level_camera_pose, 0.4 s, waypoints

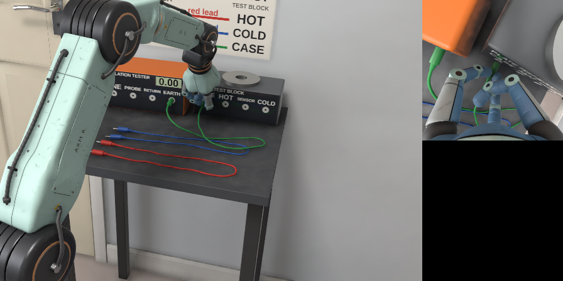R 9 510 1183, 10 87 48, 98 0 -19, 11, tips 0 -10 140, -18 -10 95, -1 10 144. Camera 1366, 3 47 88, 100 -6 0
R502628546510587548598500481011t500500500i500500500m500500500

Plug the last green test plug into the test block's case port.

R502627547510587549598500481008t500513492i500500501m508479489
